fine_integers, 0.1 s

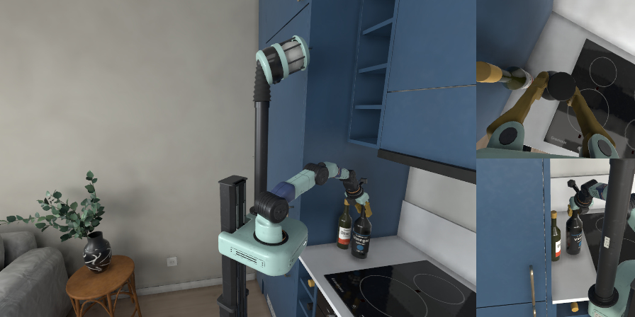R 288 487 1140, 31 47 -82, 83 -55 0, 26. Camera 368 -611 1611, -56 80 -23, 82 58 -1
28848,48694,113989,-24312,-13032,-7518,2644

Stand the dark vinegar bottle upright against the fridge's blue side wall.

28710,48603,114801,-24257,-12991,-7619,61
